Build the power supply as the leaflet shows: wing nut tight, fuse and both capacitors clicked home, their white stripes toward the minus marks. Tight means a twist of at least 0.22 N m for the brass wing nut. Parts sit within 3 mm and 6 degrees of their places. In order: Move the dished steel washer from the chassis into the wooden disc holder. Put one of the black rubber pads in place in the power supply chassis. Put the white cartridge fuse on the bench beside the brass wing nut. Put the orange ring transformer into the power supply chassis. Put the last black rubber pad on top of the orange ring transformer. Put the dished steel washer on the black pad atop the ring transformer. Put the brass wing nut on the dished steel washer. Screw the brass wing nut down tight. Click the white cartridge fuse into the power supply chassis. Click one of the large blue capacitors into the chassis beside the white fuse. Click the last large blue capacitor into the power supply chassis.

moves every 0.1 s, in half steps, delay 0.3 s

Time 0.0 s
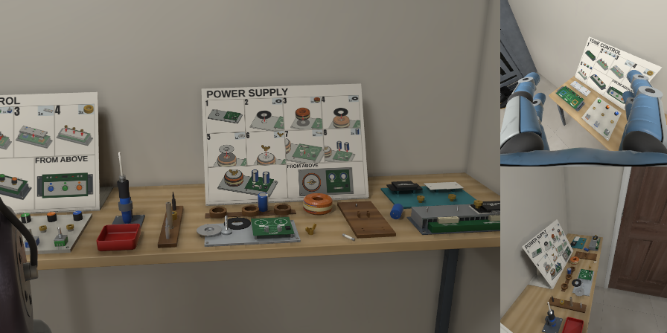C519 R366522446442537573574487566126t518426647i518574647m482574647r482426647e434447328

hold
B501500496
B505500486
B510500473
B514500460
B518501448
B521502438
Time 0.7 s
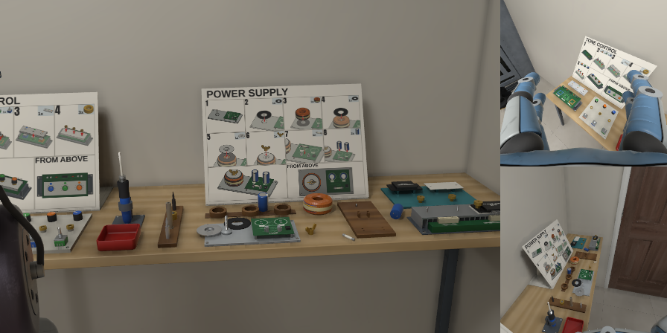C519 R374522451445537575577487563126t518426647i518574647m482574647r482426647e437447330

B524503431
B526504426
B526506425
B525507426
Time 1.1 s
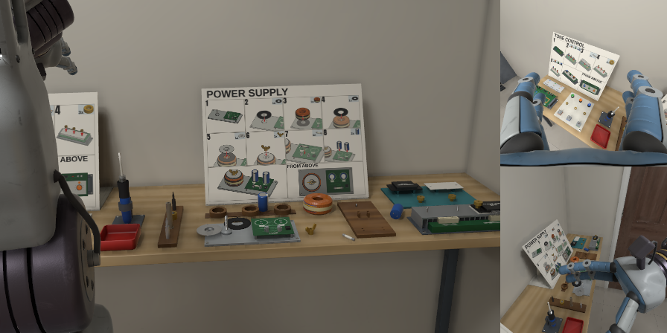C519 R408522467459537583586487548126t518426647i518574647m482574647r482426647e448447338

B523508430
B521509435
B518508444
B514507454
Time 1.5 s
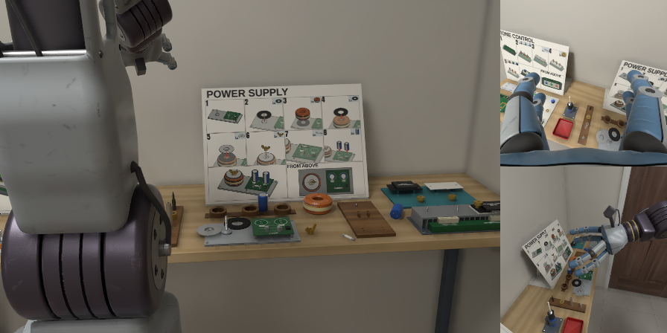C519 R451522480478537590595487528126t518426647i518574647m482574647r482426647e462447345

B509506466
B505503480
hold
hold
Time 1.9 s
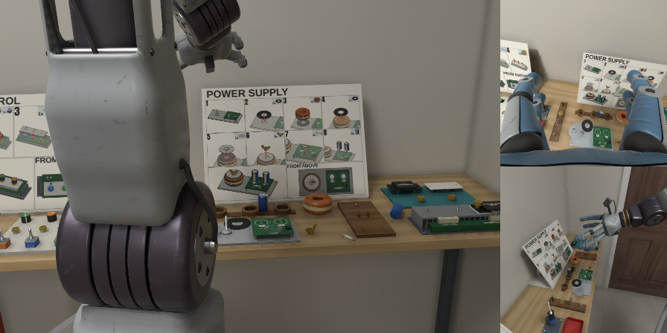C519 R479522483491537593598487514126t518426647i518574647m482574647r482426647e470447347

B500500500
hold
hold
hold
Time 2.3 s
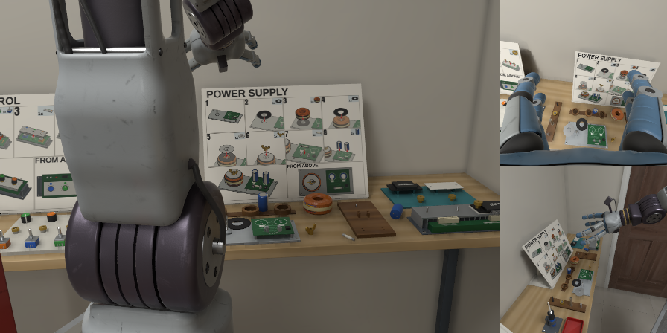C519 R481522483493537593598487513126t518426647i518574647m482574647r482426647e471447347

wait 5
R497518501494498490500t500501500
R495540501488494477500t500504500i500496500m500496500r500504500
R492564502477490464500t500507500i500493500m500493500r500507500
R489578503470486455500t500509500i500490500m500490500r500510500
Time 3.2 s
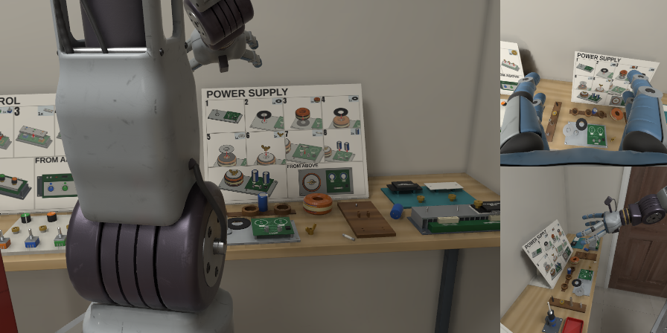C519 R482522483493537593598486513126t518426647i518574647m482574647r482426647e471447348

R488582505468482456500t500510500i500490500m500490500r500510500
R491578504467480458500t500508500i500490500m500490500r500510500
R491580504466478459500t500507500i500489500m500489500r500511500
R488586505461474459500t500505500i500489500m500489500r500511500
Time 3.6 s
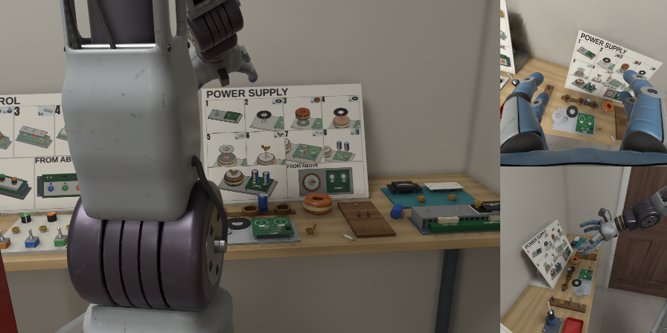C519 R480537483498554584589463526113t518435647i518564647m482564647r482436647e472447357

R488586505459470463500t500506500i500489500m500489500r500511500
R488580505462468469500t500506500i500489498m500489498r500511498
R488578505462466474500t500507500i500489493m500489493r500511493
R490584506458464476500t500508500i500489489m500489489r500511489
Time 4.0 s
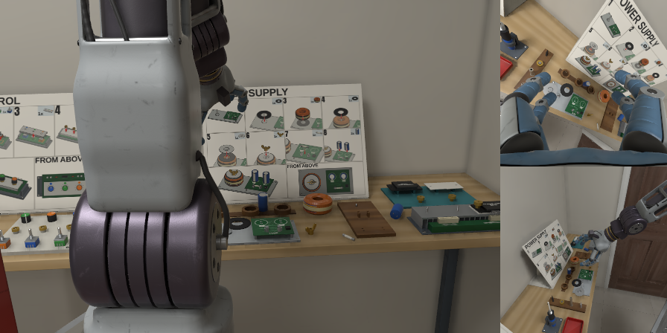C519 R478556484505575566568449552091t518444647i518551647m482551647r482449647e472449372

R490590506455460479500t500509496i500495493m500495493r500505493
R490592506454456483500t500509493i500497493m500497493r500503493
R490592506455454490500t500509489i500497494m500497494r500503494
R492592507456456496500t500505493
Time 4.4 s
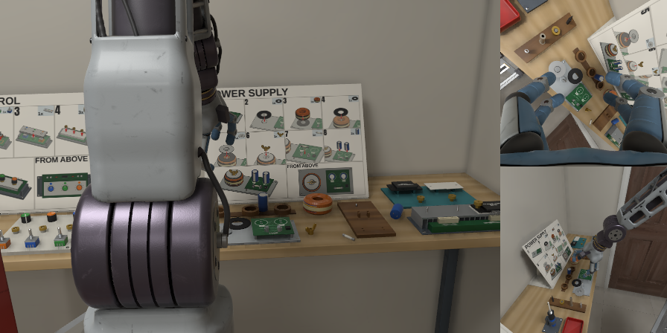C519 R476574484507590543541459581067t518454647i518536639m482536639r482464639e472454391

R492586507461458500500t500503495
R494574506470466504500t500503496
R496556502479478504500t500503499i500498500m500498500r500502500
R500530500t500503502i500494499m500494499r500506499
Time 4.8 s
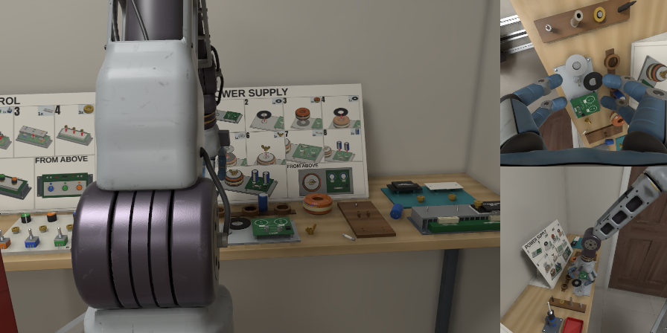C519 R473594485504599513509487599053t518464636i518533632m482533632r482467632e471466413

R500508500497498501500t500499500i500501500m500501500r500499500
Rt500500498i500502500m500502500r500498500
Rt500500497
R500506500t500501498
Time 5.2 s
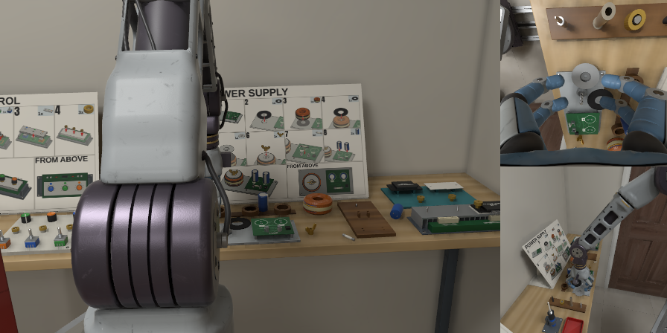C519 R473604485500600500495500600047t518467636i518530631m482530631r482470631e472472421

R499522502
R500538504500498500500
R500544504
R498540503503500499500
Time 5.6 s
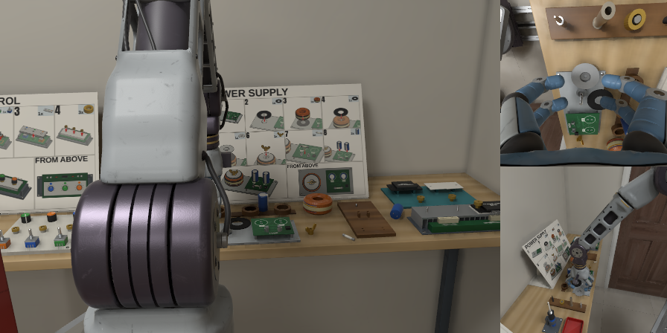C519 R472605485500600500495500600049t518467632i518533632m482533632r482467632e472473422

R499532502
R500524500
R500516500
R500508500
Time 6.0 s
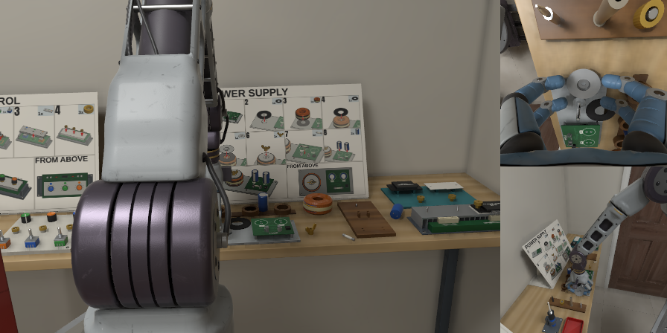C519 R472614486501600501494499600049t518467632i518533632m482533632r482467632e472478427

hold
Rr500500501
Rm500501501
hold
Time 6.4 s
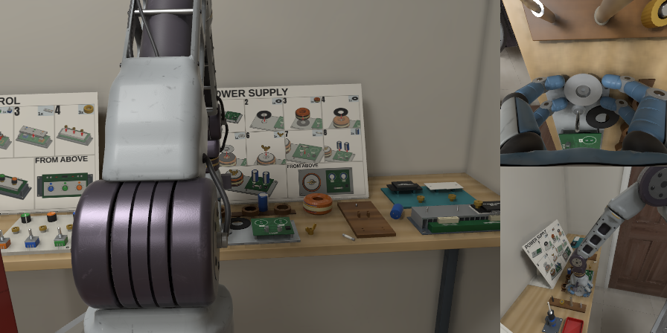C519 R472616486501600501495499600049t518467632i518533632m482533631r482467631e472479428

Rt500502498i500498499m500498499r500503499
Rt500505498i500495499m500495499r500505499
hold
Ri500495500m500495500r500505500
Rt500502500i500499500m500495500r500505500
Rm500499500r500501500
Rt500504499i500496498m500497499r500503499
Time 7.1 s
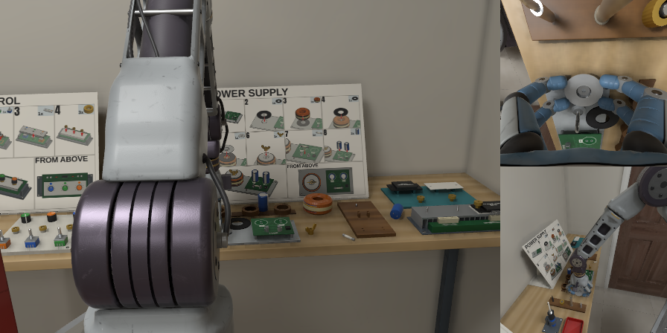C519 R472617486501600501495499600041t518472630i518529631m482528631r482472630e472479428

Ri500494498m500496498r500504498
Rt500504499i500494498m500495498
Rr500504499
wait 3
R500506500
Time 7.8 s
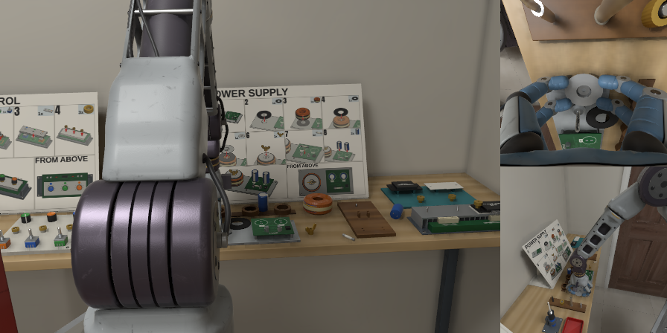C519 R472616486501600501495499600037t518474630i518527630m482525629r482474629e472479428

R501508498498498499500
R501506498
R501504498
R501500498
R502492501500502500500t500503499i500496499m500496499r500503499
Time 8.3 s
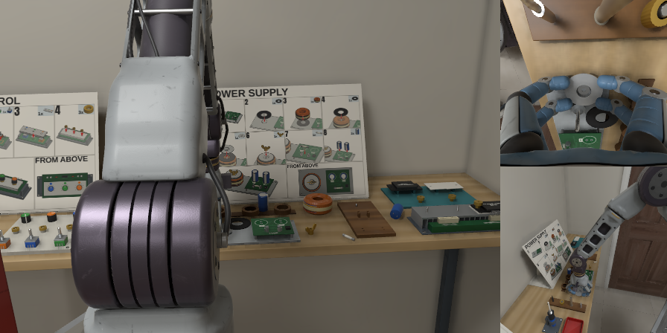C519 R472616486501600500494500600035t518475629i518526629m482525629r482475629e471479428

R503472515500508500500
R504456537500518500500
R509468568500528500500
R514488591502534501500t500503499i500495499r500504499
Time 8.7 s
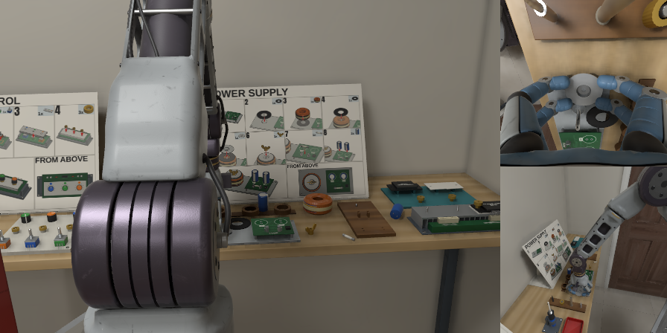C519 R473615486501600500495500600035t518475630i518526629m482525629r482475630e472478427

R513506593502536501500
R511514578501532498500
R505526547501520498500
R502530517
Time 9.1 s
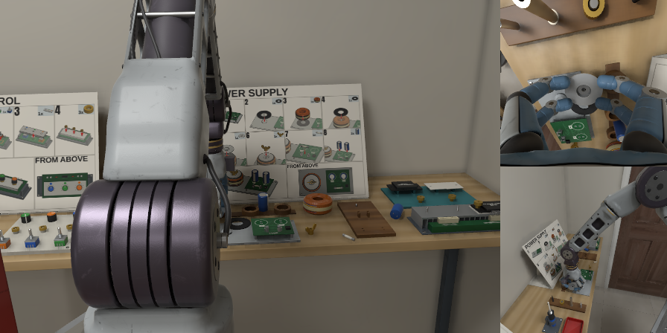C519 R475609502500600500517500599034t518475630i518526630m482525629r482475630e473484433

R501520503
R500508500
hold
hold
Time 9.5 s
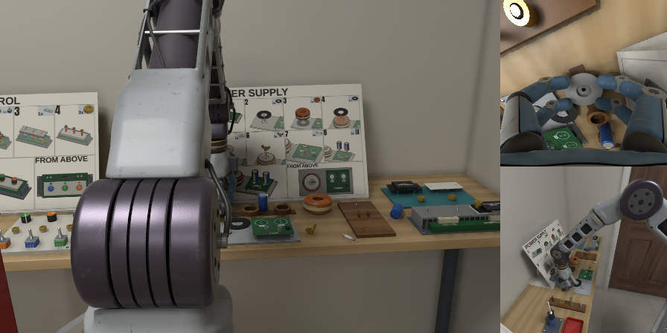C519 R476615510501600500529499596034t518475630i518525630m482525630r482475630e473491438

R500500500
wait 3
Rt500503500m500496499
R500502500t500499501i500500501m500500501r500500501
Rt500494502i500506503m500506503r500494503
Rt500491502i500508503m500509503r500491503
Rt500491502i500509503m500510503r500490503
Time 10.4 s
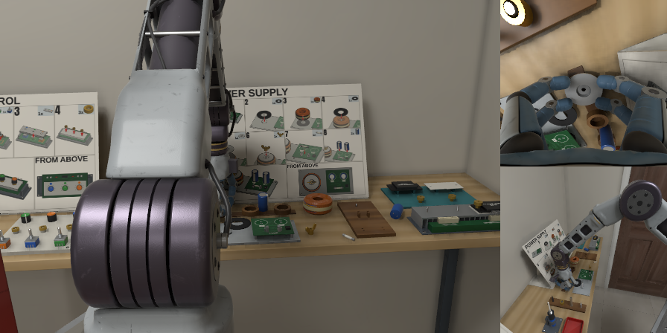C519 R476614510501600501528499596034t518475630i518525630m482525630r482475630e473490438

Rt500495502m500505501
Rt500499501i500502500r500498500
hold
R500496500r500501500
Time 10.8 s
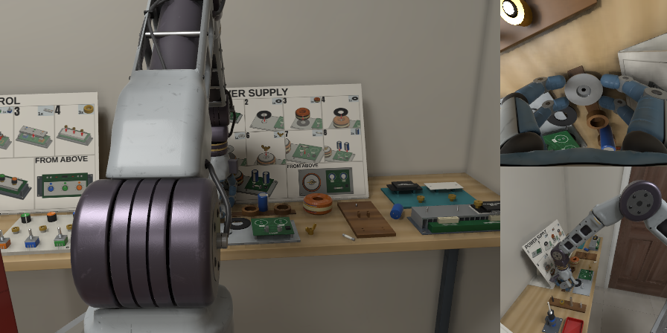C519 R476615510501600501528499596051t519466632i518533633m482533633r482466633e473491438

R500492500
R500486500
R500476500
R500472500
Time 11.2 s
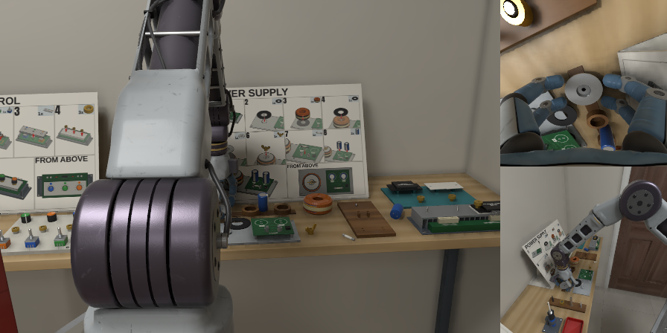C519 R476614510501600501528499596052t519466633i518534633m482534633r482466633e473490438

R500482500
hold
hold
R514484483500508500500t500499502i500501502m500501502r500499502
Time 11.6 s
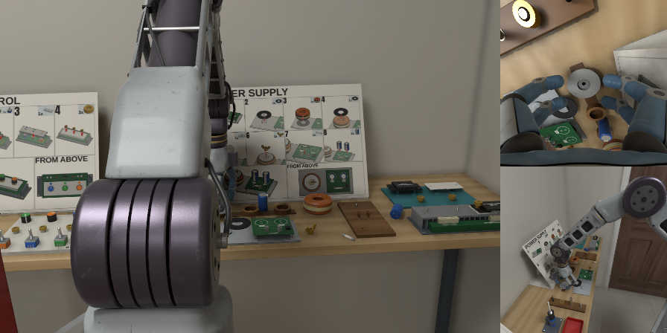C519 R476609510501600501528499596052t519466633i518534633m482534633r482466633e473488436

R528468463499514502500
R542462448499518502500m500501501r500499501
R546472441500520500500
R539486449500518500500
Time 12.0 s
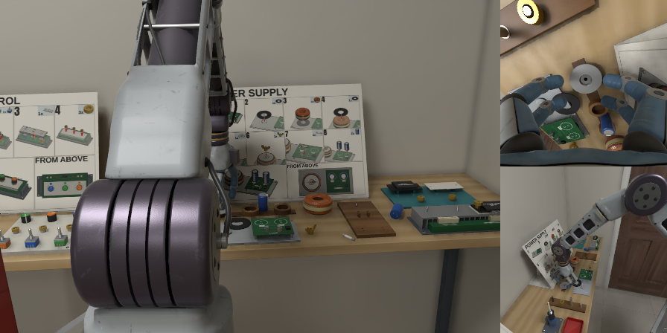C519 R479606506501600501533499594054t519465635i518535634m482535635r482465635e475484433

R528502463500512500500
R515508481
hold
hold
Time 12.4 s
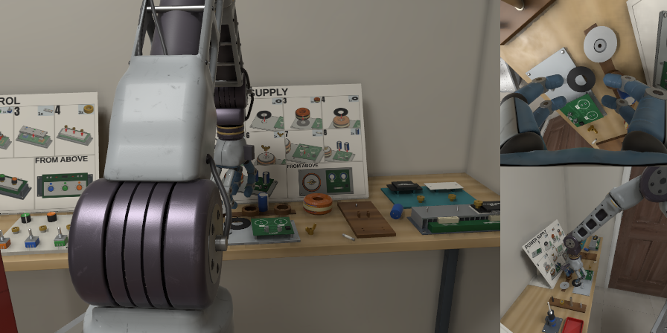C519 R487603496500600501545499589054t519465635i518535635m482535635r482465635e479477426

hold
R499518502497500501500
R499536502
R500544500
R500540500
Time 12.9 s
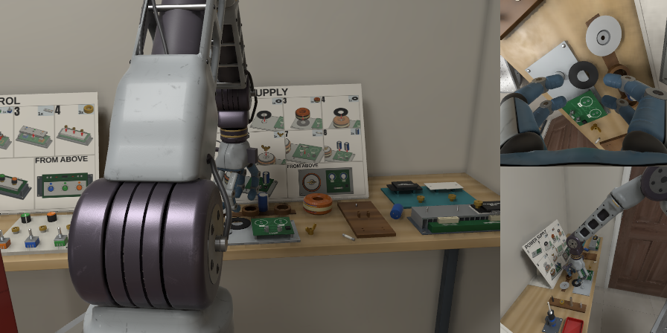C519 R487603495501600501545499589054t519465635i518535635m482535635r482465635e480477427

R500536500
R500526500
R500516500
R500510500
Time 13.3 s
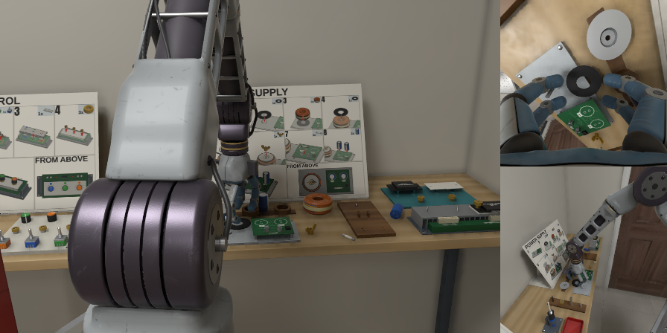C519 R487613495500600500545500589054t519465635i518535635m482535635r482465635e480482431

R500506500
R500508500
hold
hold
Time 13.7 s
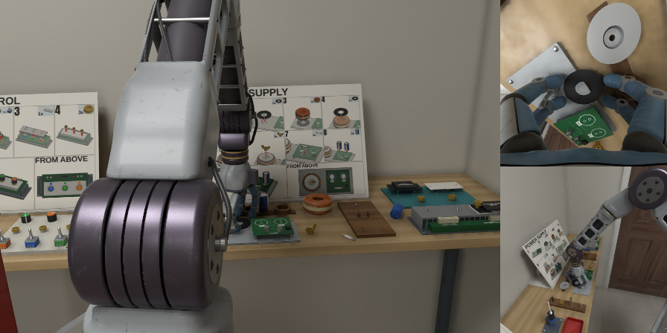C519 R487615495500600500545500589054t519465634i518535635m482535635r482465634e480483432

Rt500502498i500498498m500498498r500502498
Rt500505497i500495496m500495496r500505497
Rt500505497i500495496m500495496
Ri500496498m500496498r500505499
Rt500499500i500496499m500500499r500504499
Rt500499502i500498499m500498499r500502499
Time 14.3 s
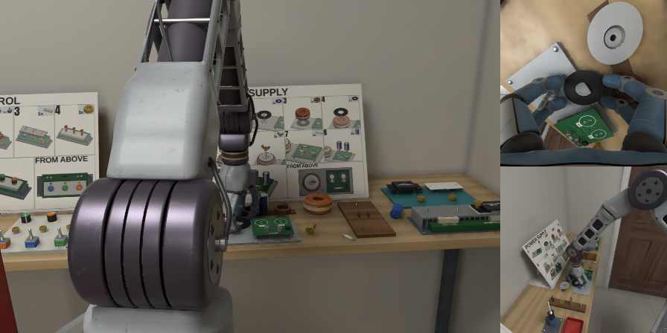C519 R487616495500600499545501589047t518469632i518532632m482532632r482468632e480484433

Rt500501501i500495498m500495498r500505498
hold
Rt500503499i500494498m500494499r500507498
hold
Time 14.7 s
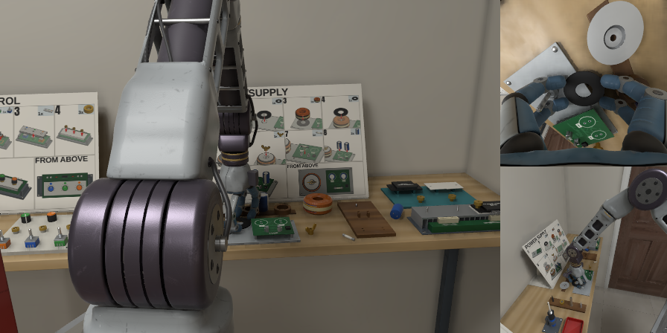C519 R487616495500600500545500589046t519469632i518531631m482531631r482469631e480484432

R500500500
Rm500494498
R500498500
R500496500
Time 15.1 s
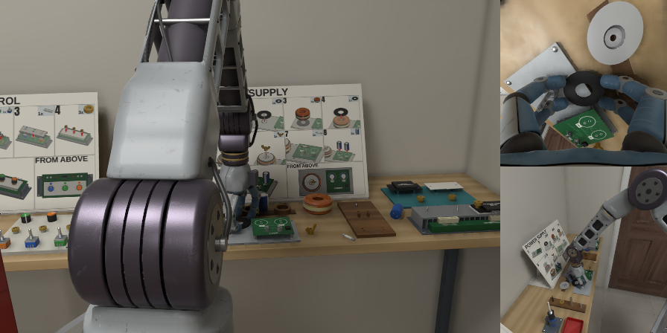C519 R487616495500600500545500589046t519469632i518530631m482530631r482469631e480484432

R500496500
R500494500
R500492500
hold
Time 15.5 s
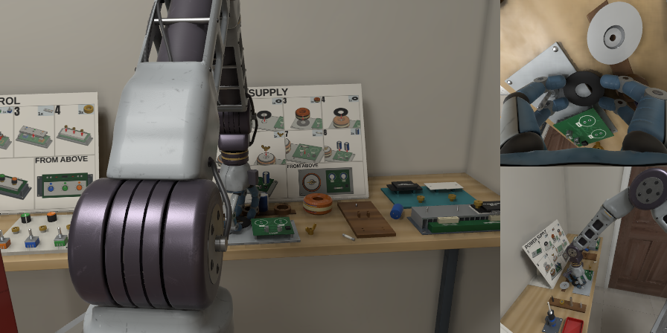C519 R487616495500600500545500589046t519469632i518530631m482530631r482469631e480483432

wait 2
R497498501
R496494502
R496486502
R498478499500498500500
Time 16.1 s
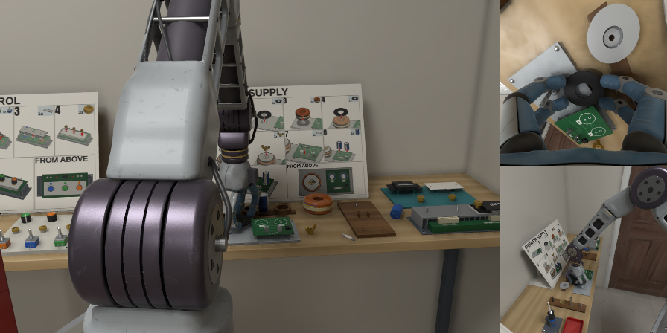C519 R487615495500600500545500589046t519469632i518530631m482530631r482469631e480483432

R497462494500490500500
R494450483499478502500
R483454465496466502500
R477472452496458502500
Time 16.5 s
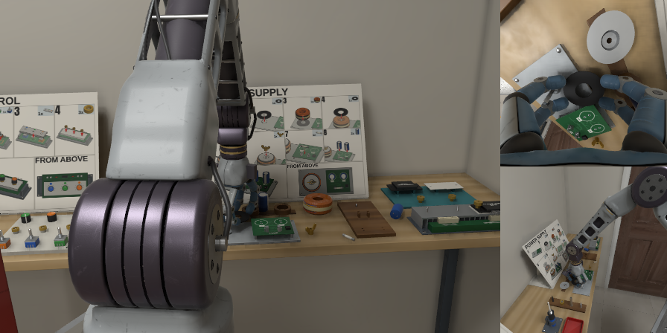C519 R487611495500600500544500590046t519469632i518530631m482530631r482469631e479480429

R479492456497464501500
R487506467497476501500
R492510482497488501500
hold
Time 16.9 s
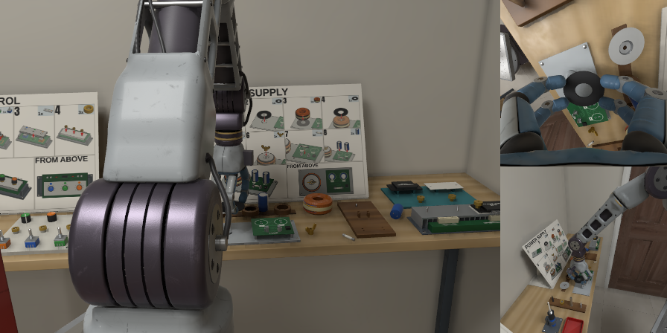C519 R483603487499600498519502598045t519469632i518530631m482530631r482469631e477473422

hold
hold
R500516500
R499532502499500502500
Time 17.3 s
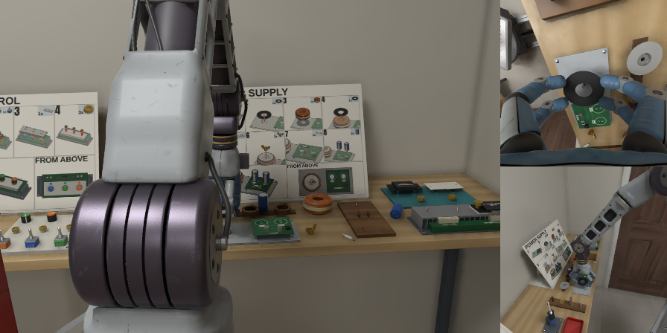C519 R482604484499600497512503599045t519469632i518530631m482530631r482469631e477473422

R499540502
R500538500
R500534500
R501526498
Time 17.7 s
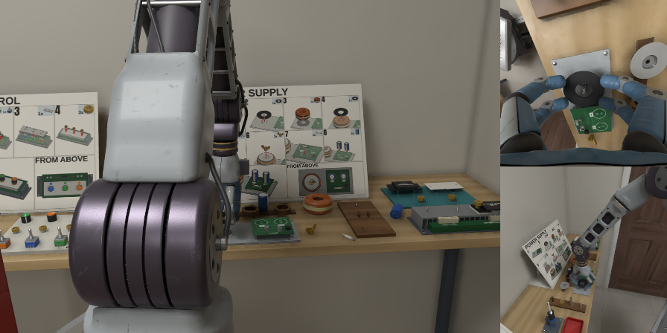C519 R481610484499600497512504599045t519469632i518530631m482530631r482469631e477476425

R500514500
R500504500
hold
hold
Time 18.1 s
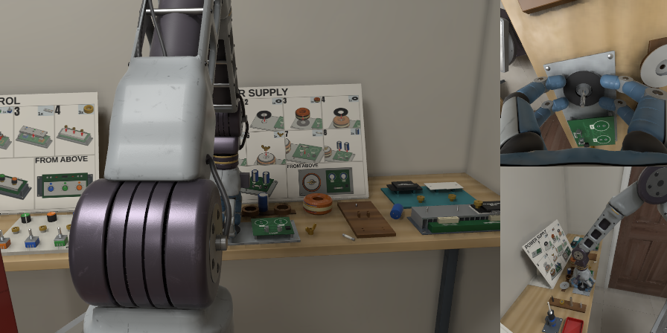C519 R482615484499600497512504599045t519469632i518530631m482530631r482469631e478479428

Rt500501499i500498499m500497499r500504498
Rt500501500i500499500m500499500r500501500
Rt500499501i500501500m500501500r500499501
Rt500499502r500499502
Rt500498502i500502500m500502500r500498502
Rt500498503i500502501m500502501r500498503
Rt500499500i500504503m500503503r500499501
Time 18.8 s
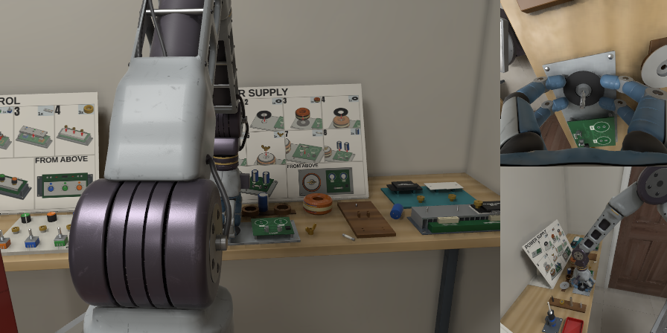C519 R481615484499600497512503599047t519468633i518531631m482531631r482468632e478479428

Rt500499500i500503503
R500498500t500500499
R500494500r500499500
R500484500
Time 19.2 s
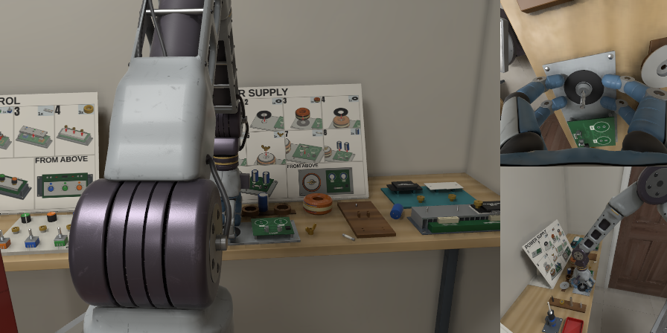C519 R481615484499600497512503599052t519466634i518534633m482534633r482466634e478479428

R500472500t500499500
R500472500
R500484500
hold
